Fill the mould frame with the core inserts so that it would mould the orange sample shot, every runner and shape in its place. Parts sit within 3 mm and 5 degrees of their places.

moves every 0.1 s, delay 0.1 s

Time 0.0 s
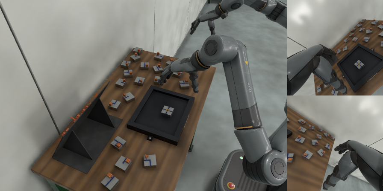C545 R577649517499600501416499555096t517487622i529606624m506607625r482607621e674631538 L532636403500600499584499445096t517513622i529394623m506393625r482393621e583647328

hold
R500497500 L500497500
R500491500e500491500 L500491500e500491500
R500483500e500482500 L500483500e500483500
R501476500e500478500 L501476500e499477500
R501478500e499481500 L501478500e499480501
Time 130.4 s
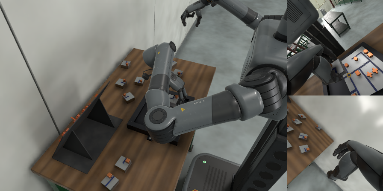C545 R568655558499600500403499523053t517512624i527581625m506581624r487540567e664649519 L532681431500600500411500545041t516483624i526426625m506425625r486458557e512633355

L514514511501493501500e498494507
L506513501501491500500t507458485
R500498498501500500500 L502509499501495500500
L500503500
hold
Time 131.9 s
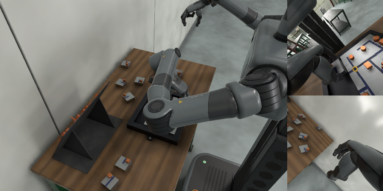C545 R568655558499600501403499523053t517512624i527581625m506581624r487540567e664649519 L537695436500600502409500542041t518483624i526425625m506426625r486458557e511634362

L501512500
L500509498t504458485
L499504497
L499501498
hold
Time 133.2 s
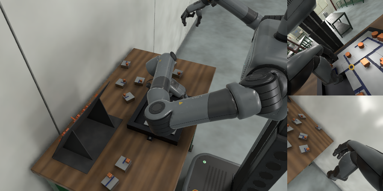C545 R569655558499600501403499523053t517512624i527581625m506581624r487540567e664649519 L537698436510599497410511542047t517486624i526423625m506423625r486458557e512637364

L500493503489501477500t500503500i500496500m500496500r500501505e501496527
L505495498492500486500t500501500i500498500m500498500r500501505e500496514
L511498494496500495500t500498500r500501505
L513500493499500499500t500496500r500501505
L511500494
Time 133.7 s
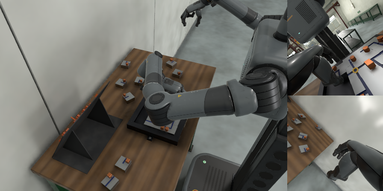C545 R568655558499600501403499523053t517512624i527581625m506581624r487540567e664649519 L541695435537592483417540539055t516490624i527419625m506419625r487460565e513637372

L506500497t500496500
L502500499t501496500r500500501
Lt501494500
hold
Rt500498500i500502500m500502500 L501499499t501493500
L501491500500499500500
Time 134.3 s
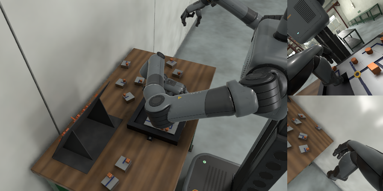C545 R568655558499600501403499523053t517512624i527581625m506581624r487540567e664649519 L542695434536592483417540539055t516490624i527419625m506419625r487460567e513637371

L500482501501498500500
L499475503503493502500t501492500e494485487
R500500500 L498475506506486505500t500498500
R494502501500501500500 L497483508508478507500t499503500
R486505504500503500500 L496493509509471509500
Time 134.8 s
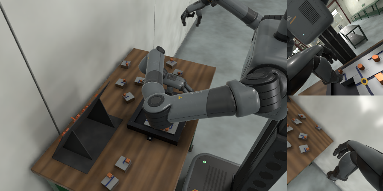C545 R568655559499600501403499523056t517510624i527583625m506583624r487540567e663649519 L542685437533594495410533528048t517483624i527419625m506419625r487460567e511631362

R473509507500506501500 L495498508509467510500
R461514509500509501500 L494499507508466512500t500502500e506488453
R449517507499511502500 L492498506505465512500e507483457
R441518502499512504500 L491497505504464512500e509481461
R438518492499512504500 L488496503502464511500e510481464
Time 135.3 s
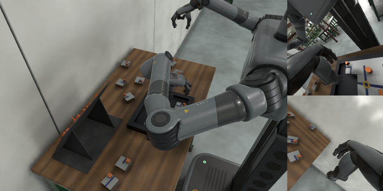C545 R549662562498600499407498537056t517510624i527583625m506583624r487540567e649647526 L537684441507598519405512472052t517487624i527419625m506419625r487460567e514624340

R439516481498512505500e454515502 L487494501501464510500e510481471
R442515473498511505500 L484493499500464509500
R445515467498510505500 L482491498499463508500
R449514459499510505500 L480490496498463506500
R454514453499509505500 L478489493498464504500
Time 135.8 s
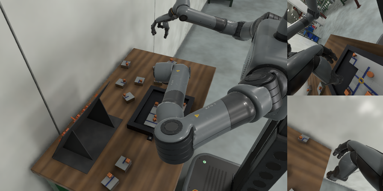C545 R518671549490599496417494555056t517510624i527583625m506583624r487540567e625655524 L528680440479597512443497418052t517487624i527419625m506419625r487460567e518618328

R460513450499508504500 L476488491497465503500e509518488
R464512449499508502500 L474487489497465502500e512539491
R466511446499508502500 L471487484498464500500e513536492
R468509445500507501500 L468488480498463499500e509516492
R472509441500506500500 L466487478499463498500e505500493
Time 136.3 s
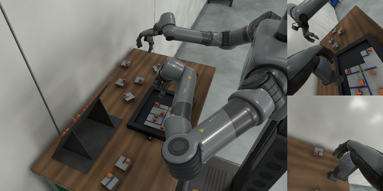C545 R498677522485599496427491568056t517510624i527583625m506583624r487540567e606662514 L514673433476597491505492400052t517487624i527419625m506419625r487460567e524629323

R476509439500507499500 L464486476500463498500
R478509440500507498500 L464485472501464497500
R478508441501506497500 L464484468503464497500
R481509439501506496500 L462484465504464497500
R484510435500506495500e465493464 L460483463506464498500
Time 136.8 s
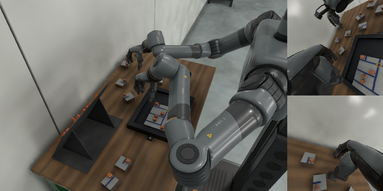C545 R485682490489599499435493576056t517510624i527583625m506583624r487540567e587664496 L496665417492598483566493425052t517487624i527419625m506419625r487460567e528623316

R486510436500505495500e465483473 L461483462507465498500
R489510441501505494500e465474481 L461484462508466499500
R493514454501504495500e472477484 L465486465507470500500
R496519466500503496500e483489481 L469489469507474501500
R498518481500502497500e493498485 L479494477505481501500
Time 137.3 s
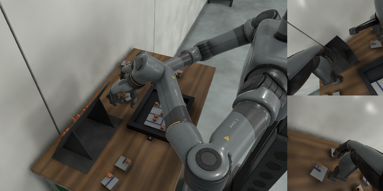C545 R479689459498600502442497582056t517510624i527583625m506583624r487540567e571655484 L477657398502600495597497477052t517487624i527419625m506419625r487460567e534615309

R500513492 L487496485503488501500
R500507498 L494498493501494501500
hold
L500500500
R500500500
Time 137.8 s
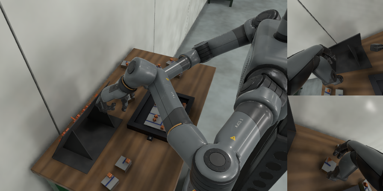C545 R479694456500600502443499582056t517510624i527583625m506583624r487540567e570655482 L472656392501600500600499492052t517487624i527419625m506419625r487460567e536614308

R500501500
R500510500
R500519500
R500520500
R500515500
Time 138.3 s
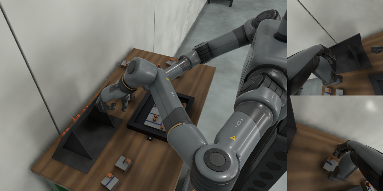C545 R479699456500600502443499582056t517510624i527583625m506583624r487540567e571657480 L471656392501600500600499492052t517487624i527419625m506419625r487460567e535614308

R501508500
R501503500
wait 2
Rt500502500i500498500m500498500
Rt500505500i500495500m500495500
hold
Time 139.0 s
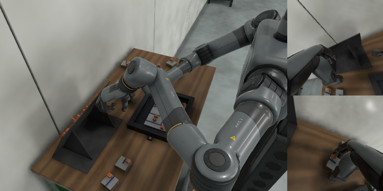C545 R479702456500600501443499582055t517511624i527582625m506582624r487540567e572658480 L471656392501600500600499492052t517487624i527419625m506419625r487460567e535614308

Rt500504500i500495500m500495500
Rt500504500i500495500m500495500
Rt500504500i500495500
Rt500505500i500498500m500498500
Rt501521496i499491499m500491498r500500498
Rt503535489i499483496m500484495r500500497
Rt504540486i498480495m500481493
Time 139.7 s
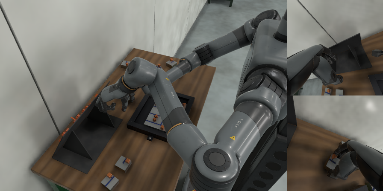C545 R479702456500600501443499582043t517517624i526576625m506576625r487540566e572658480 L471656392501600500600499492052t517487624i527419625m506419625r487460567e535614308

Rt504541485i498476494m500478492r500500497
Rm500478493r500500497
R500499501i498477494r500500497
R500498501r500500497
R500496501
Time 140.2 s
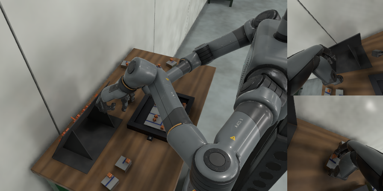C545 R479702456500600501443499582041t516518624i526575625m506576624r487540561e572658480 L471656392501600500600499492052t517487624i527419625m506419625r487460567e535614308

R501488500499499500500t505541485r500501497
R502479499500498500500
R503470496500492500500
R504464492500485500500r500501499e500493516
R506468486500477500500e504494521
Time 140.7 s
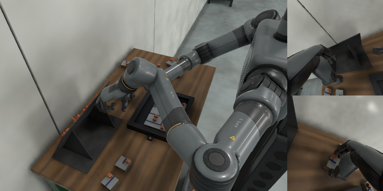C545 R480693455500600501437499577041t516518624i526575625m506576625r487541558e572656485 L471656392501600500600499492052t517487624i527419625m506419625r487460567e535614308

R509478481500471500500e507497522
R511489479500466500500e511500522 L501500500
R511495479500464500500e512500522
R511498479500464500500e511498521
R511498479500464500500e509496519
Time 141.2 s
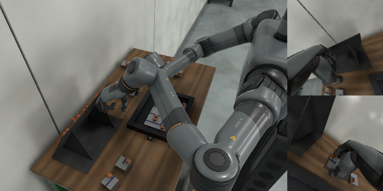C545 R484685445499600501404499530041t516518624i526575625m506576625r487542557e577655496 L471656392501600500600499492052t517487624i527419625m506419625r487460567e536614308

R510498479499464500500e506494516
R510498479499464500500
R511498479499464500500
R511497479500463500500
R511498479500464500500
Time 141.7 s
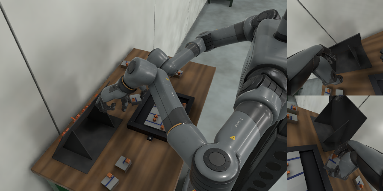C545 R490685434499600501407499464041t516518624i526575625m506576625r487542557e578651503 L471656392501600500600499492052t517487624i527419625m506419625r487460567e536614308

R511498479499464500500t506541485m500478492r500501499
R510498479499465499500
R509498480499467499500
R507500484499474500500
R505502489499481500500
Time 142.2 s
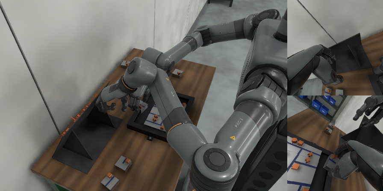C545 R495685423499600500447499415041t517518624i526575625m506576625r486543556e573645502 L471656392501600499600499492052t517487624i527419625m506419625r487460567e536614308

R504504494500489500500
R502505498500495500500
R501504500
hold
hold
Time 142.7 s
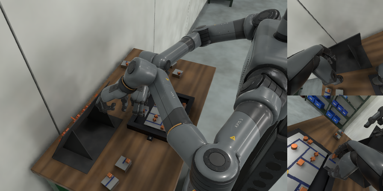C545 R496688420499600499460499408041t517518624i526575625m506576625r486543556e572645501 L471656392501600500600499492052t517487624i527419625m506419625r487460567e536614308

hold
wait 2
R501500500
R501502500
R501504500
R501504500
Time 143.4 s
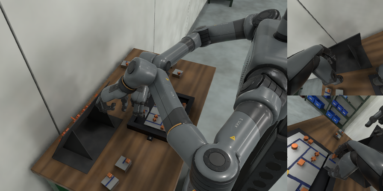C545 R496689420499600499460499409041t517518624i526575625m506576625r486543556e573645501 L471656392501600500600499492052t517487624i527419625m506419625r487460567e536614308

R500504500
R500504500
R500504499
R501504499
R501504500
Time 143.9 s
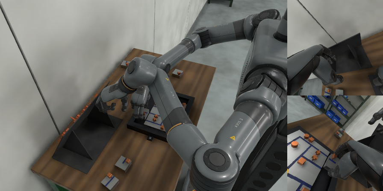C545 R496692420499600499459499409041t517518624i526575625m506576625r486543556e573646500 L471656392501600500600499492052t517487624i527419625m506419625r487460567e536614308

R501504500
R501504500
R502504500
R501504500
R500504500
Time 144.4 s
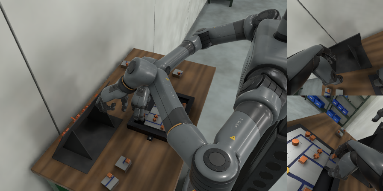C545 R496695420499600499459499409041t517518624i526575625m506576625r486543556e574648500 L471656392501600500600499492052t517487624i527419625m506419625r487460567e536614308

R500504500
R501504500
R501504500
R500504500
R500502500
